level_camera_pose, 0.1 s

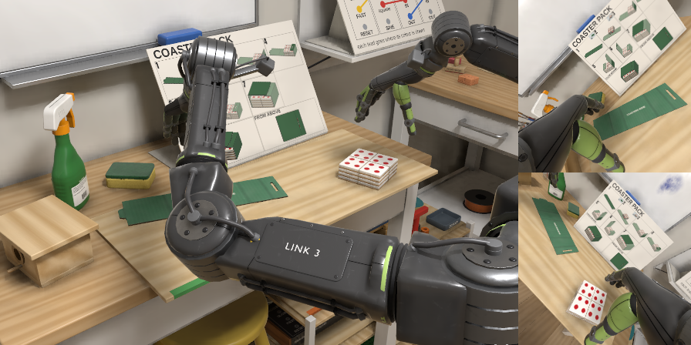R 255 466 1091, 0 100 0, -78 1 62, 96, tips 15 -12 123, 21 106 124, 4 106 125, -13 107 122, -28 104 102. L -107 454 940, 0 100 0, 46 0 -89, 96, tips 15 12 123, 21 -106 124, 4 -106 125, -13 -107 122, -28 -104 102. Base. Camera 615, 0 47 88, 100 0 0
R564617523500600500422501562096t500500500i500500500m500500500r500500500l500500500 L473614485500600500546500411096t500500500i500500500m500500500r500500500l500500500 B500500500

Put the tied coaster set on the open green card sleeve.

R561624526500600500420500559096 L472624492500600500541500409096
